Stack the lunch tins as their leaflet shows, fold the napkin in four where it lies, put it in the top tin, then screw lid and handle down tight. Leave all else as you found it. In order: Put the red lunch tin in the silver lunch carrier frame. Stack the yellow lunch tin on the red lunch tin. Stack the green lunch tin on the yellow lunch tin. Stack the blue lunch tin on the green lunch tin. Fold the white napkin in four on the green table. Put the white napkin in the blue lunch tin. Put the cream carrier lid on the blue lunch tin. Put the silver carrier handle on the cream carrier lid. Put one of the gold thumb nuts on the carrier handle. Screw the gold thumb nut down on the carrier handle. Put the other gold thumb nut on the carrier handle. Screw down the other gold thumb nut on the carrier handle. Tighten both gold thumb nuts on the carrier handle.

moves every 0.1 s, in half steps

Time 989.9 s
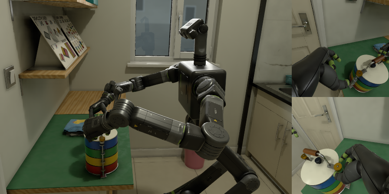C518 R447628531526564428406500466018t515524624i515571625m506543572r490540565l479539558e490609646 L457610467497576564600500504040t515491624i515416626m506456574r490460566l478461560e557597432

Rm500501502l500500501
R502498502
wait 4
R502498500
hold
hold
hold
Ri500497501
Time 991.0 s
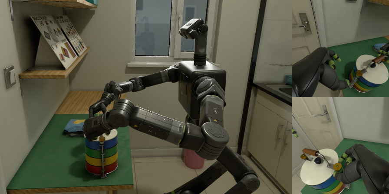C518 R447628531526564428406500466019t515524624i515571625m506544574r490540566l479539559e490609646 L457610467497576564600500504040t515491624i515416626m506456574r490460566l478461560e557597432

hold
Ri500495500
Ri500493500
Ri500493500
Ri500494500
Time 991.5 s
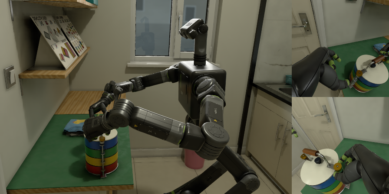C518 R447628531526564428406500466015t515524625i515563626m506544574r490540566l479539559e490609646 L457610467497576564600500504040t515491624i515416626m506456574r490460566l478461560e557597432

Rt500501500
Rt501515497i502485495m500500499r500500499l500500499
Rt503528491i505473488m500500497r500500497l500500497
Rt504537485i507465481l501500497
R502496502m500500497r500500497
Rt504535485i507465481m500500497r500500497l501501498
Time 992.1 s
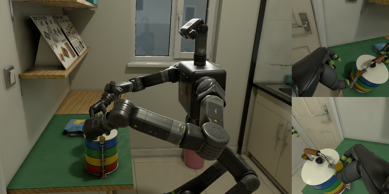C518 R448628530526564428406500466008t515529624i516559625m506544570r490540562l479539556e490609646 L457610467497576565600500504040t515491624i515416626m506456574r490460566l478461560e557597432

Rm500500497l500501498
Rm500500497r500500497l500500498
Rm500500497l500500498
Rm500500497r500501497l500501498
hold
Rt503533486m500500497r500501498l500501498
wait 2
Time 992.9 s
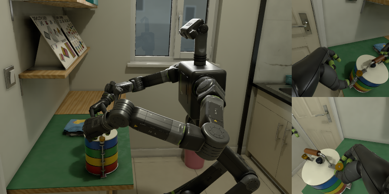C518 R448628530526564428406500466008t515529624i516559625m507544564r490541557l479541551e490609645 L457610467497576564600500504040t515491624i515416626m506456574r490460566l478461560e557597432

R499496512502506500500m500501499r500501499
R499496512502512500500
R501498512500518500500
R501498512500520500500
R501498512500520500500
